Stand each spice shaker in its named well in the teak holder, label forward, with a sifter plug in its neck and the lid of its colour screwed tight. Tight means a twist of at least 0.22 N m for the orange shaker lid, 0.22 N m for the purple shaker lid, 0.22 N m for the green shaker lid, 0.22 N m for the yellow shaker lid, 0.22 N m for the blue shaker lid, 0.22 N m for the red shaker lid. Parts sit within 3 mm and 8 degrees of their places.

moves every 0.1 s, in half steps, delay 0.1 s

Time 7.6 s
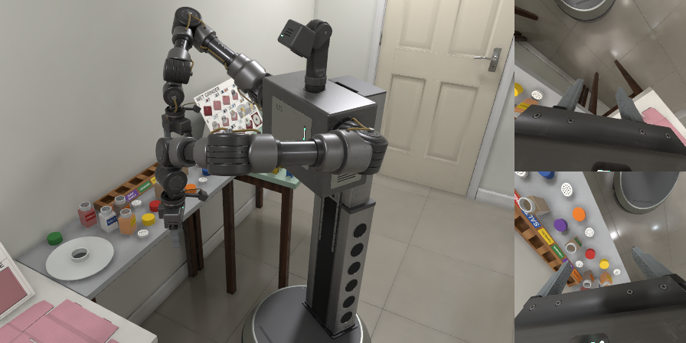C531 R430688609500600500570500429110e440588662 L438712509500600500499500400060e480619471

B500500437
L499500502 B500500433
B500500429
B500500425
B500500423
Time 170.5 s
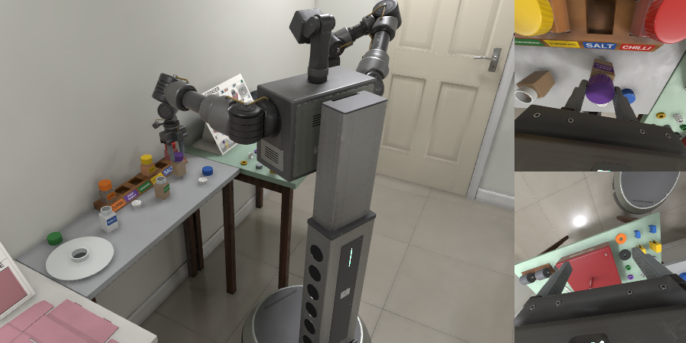C531 R575688697500600500441500419110e629587696 L413724657511599492557500582046e420631606

L450476428501398498500
L449486431501386498500
L454494435498382499500
L457494443498382499500e457514405
L459494446500382500500e467500406
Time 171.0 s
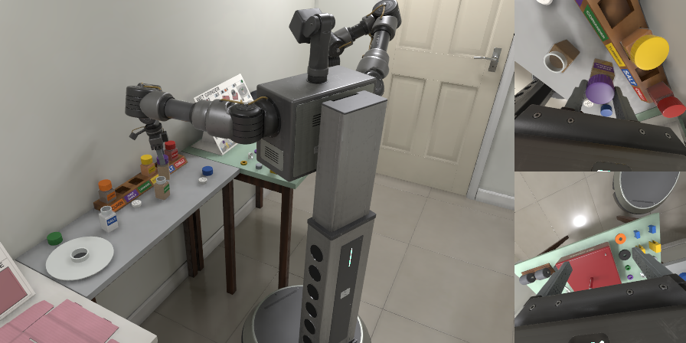C531 R575688697500600500441500419110e629587696 L401721640513599505461500592046e403634579

L459496446500382500500e469502413
L459496444500382500500e476510418
L457496445501382498500e485512422
L452496445501382498500
L448496446498382499500
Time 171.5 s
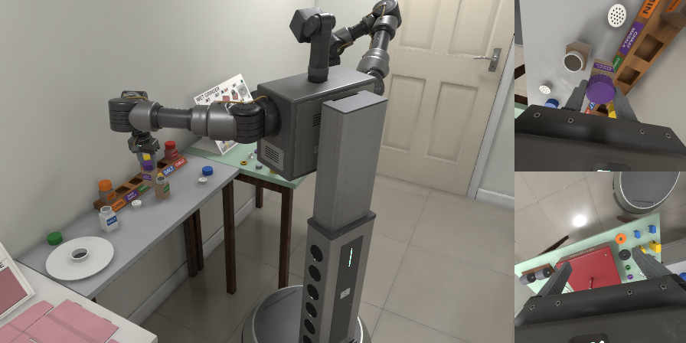C531 R575688697500600500441500419110e629587696 L389720626502599514401500511046e398636558

L445492447498382499500
L439492453500388500500e495498473
L432492466500396500500e500484494
L427488489500406500500e501484526
L430486514500422500500e505490553
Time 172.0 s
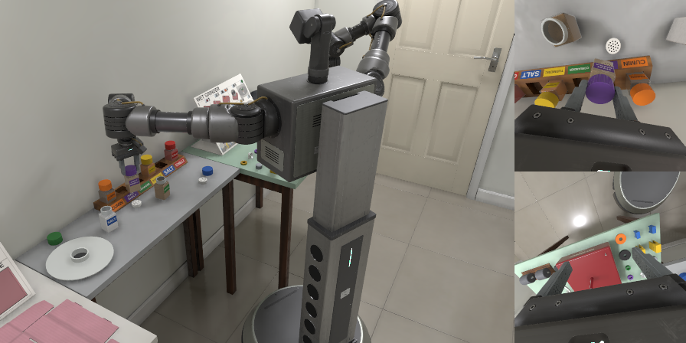C531 R575688697500600500441500419110e629587696 L372718616490599509435501424046e397635554

L447492522499450502500
L464498523499476502500
L481500512499492502500
hold
hold
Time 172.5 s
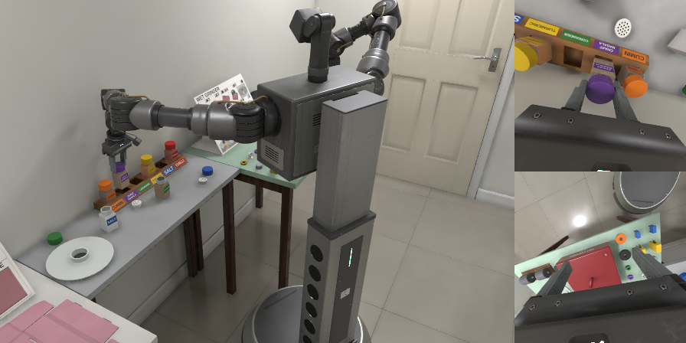C531 R575688697500600500441500419110e629587696 L363717620488599506455500411046e399634564

hold
hold
hold
hold
hold
Re504506495 L500510500
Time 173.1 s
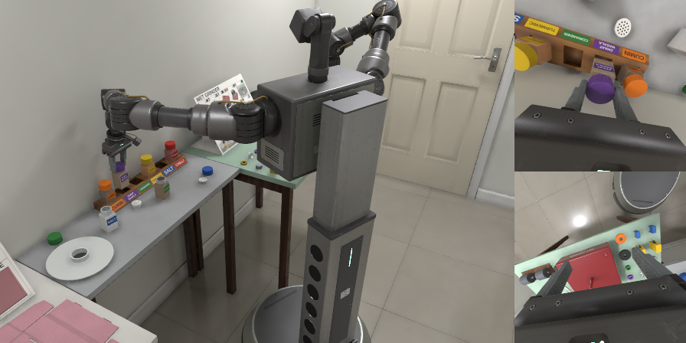C531 R575688697500600500441500419110e629587696 L363717620488599506455500411046e399634563

L499522502500502500500
L499530502
L499530502500502500500
L500532500
L500528500
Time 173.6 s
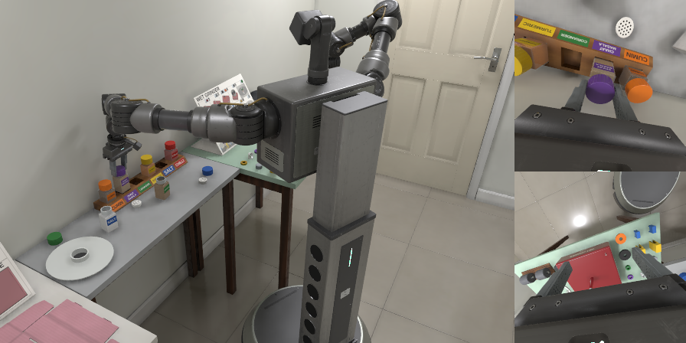C531 R575688697500600500441500419110e629587695 L363723620488599506454500411046e399639565

L503526499
L500520500
L500512500
hold
hold
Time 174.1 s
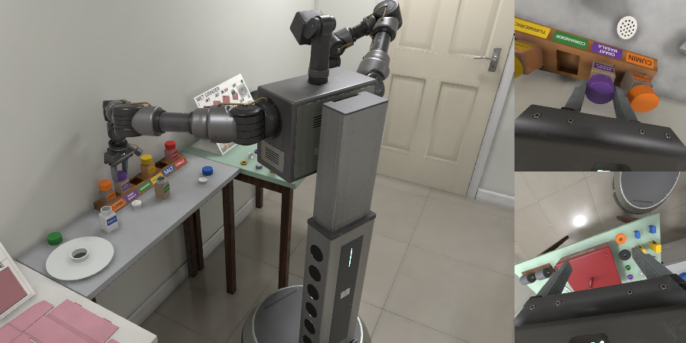C531 R576688697500600500441500419110e629587695 L364727620487599507454500411046e399641565

hold
L500508500500504500500
L500508500500510500500
L500508500501516498500
L500508500501518498500
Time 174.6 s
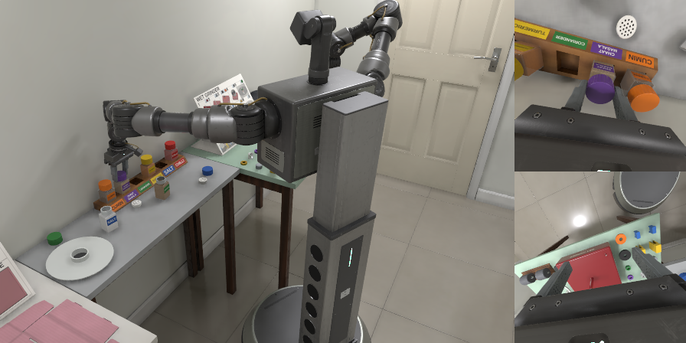C531 R576688697500600500441500419110e629587695 L363727620487599507450500413046e399641564

L500508500500520500500
L501508503500520500500
L501508503500516500500
hold
L497502501500498500500
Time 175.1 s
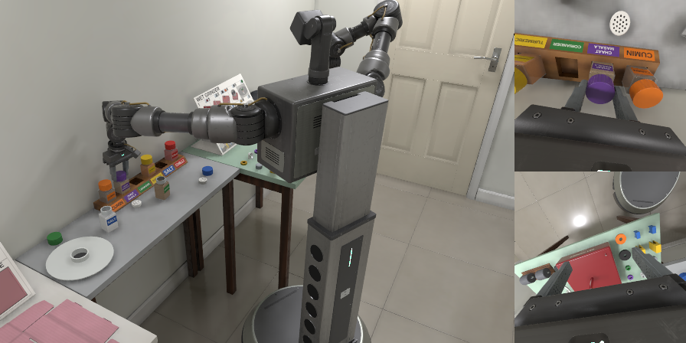C531 R576688697500600500441500419110e629587695 L363727620488599509440500420046e399641564

L497502501500496500500
hold
hold
hold
L500500500500500500500
hold
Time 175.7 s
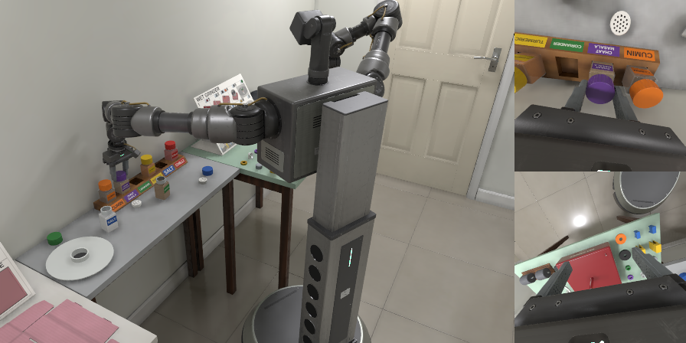C531 R575688697500600500441500419110e629587695 L363727620488599508441500419046e399641564

hold
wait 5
L500500500500500500515
L500500500500500500514
hold
hold
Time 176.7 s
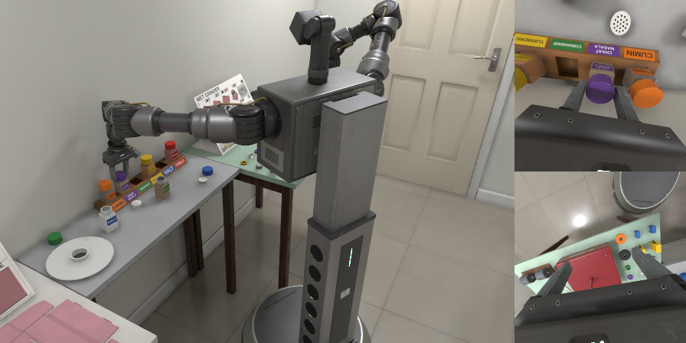C531 R575688697500600500441500419110e629587695 L363727620489599508441500419061e399641564

L501498498
L504492495
L511488487500502500500
L530498471497506497500
L548516452494508493500
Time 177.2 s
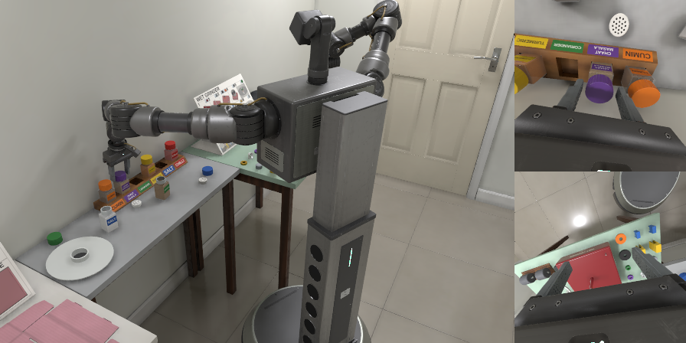C531 R575688697500600500441500419110e629587695 L365726618489599508440500420060e398640559

L565532437492512488500
L568538434490514488500
L554542448492514488500
L537548465495510492500
L517546483496506494500
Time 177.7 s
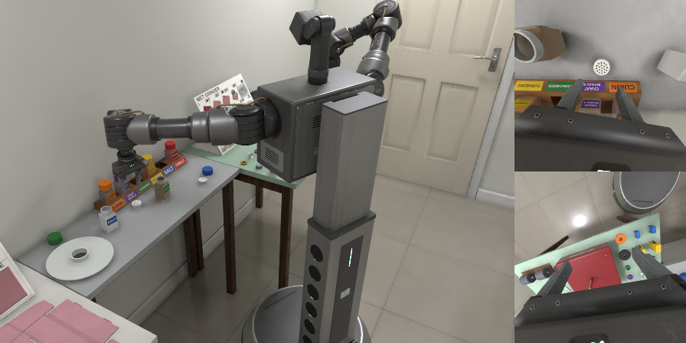C531 R575688697500600500441500419110e629587695 L379735604498600502432500427060e397645549

L507538494
L502522501
L500508500
hold
hold
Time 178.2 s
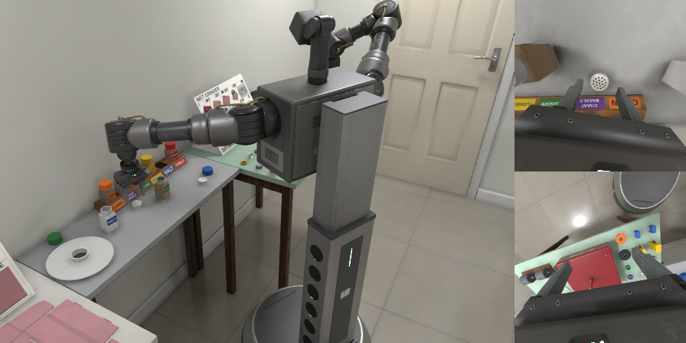C531 R575688697500600500441500419110e629587695 L381741603500600500430500428060e398647550

hold
hold
hold
L502514501e500500506
L501526503
L501532503
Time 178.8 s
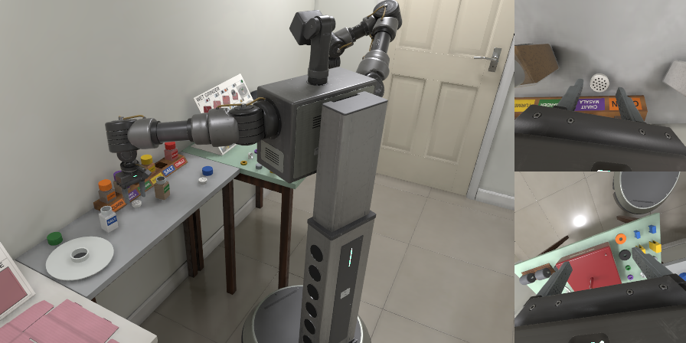C531 R575688697500600500441500419110e629588695 L381744603500600500430500428060e398648551

L502528501
L501518498
L500504500500502500500
hold
L500498500500500500462
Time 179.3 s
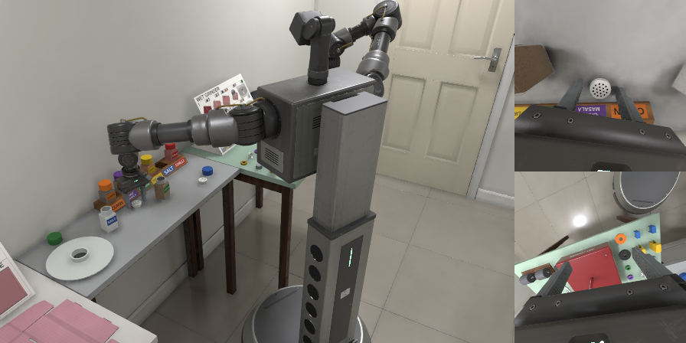C531 R575688697500600500441500419110e629588695 L381748603500600500430500429060e398650552

hold
hold
hold
hold
hold
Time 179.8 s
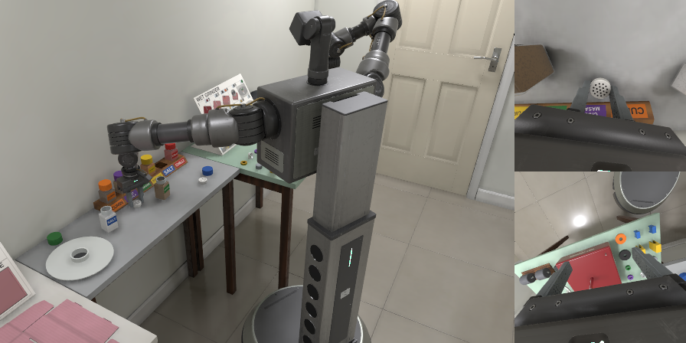C531 R575688697500600500441500419110e629588695 L381748603500600500430500429035e398650552

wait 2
L498488495
L493472485
L486448465500504500500
L478432447500510500500
L471422431500514500500
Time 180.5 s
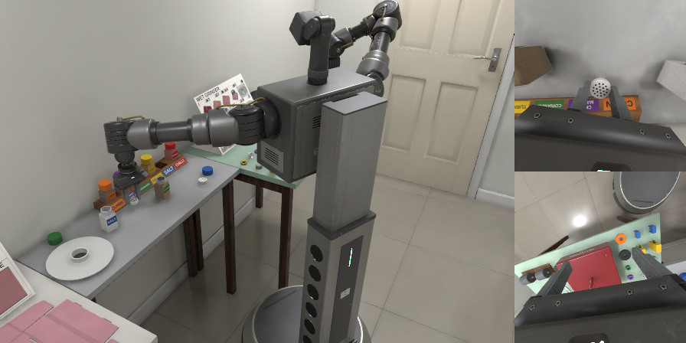C531 R575688697500600500441500419110e629588695 L378738597499600500428500431035e397645544

L467422423498516499500e499450435
L466428421498518499500e503446437
L465438418498516499500e508448439
L467458419498514499500e509468443
L467478423500510500500e511484449
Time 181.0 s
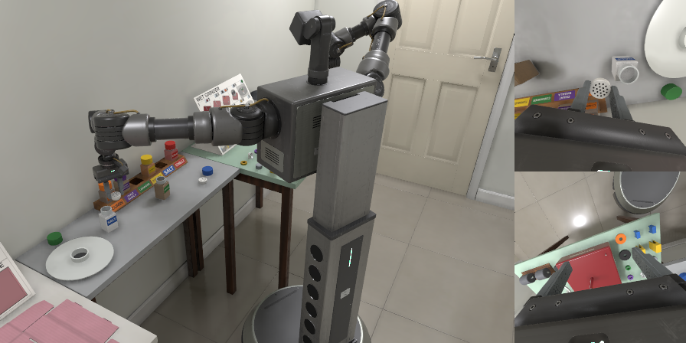C531 R575688697500600500441500419110e629587695 L369721576500600500419500442035e398633527

L474498443500506500500e507498464
L483508461
L490506481
hold
hold
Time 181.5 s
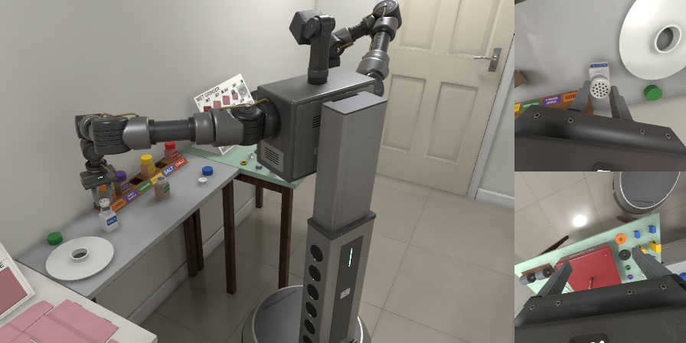C531 R575688697500600500441500419110e629587695 L365722567500600500417500444035e399633521

hold
hold
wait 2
L501508503
L501518503
L502524501
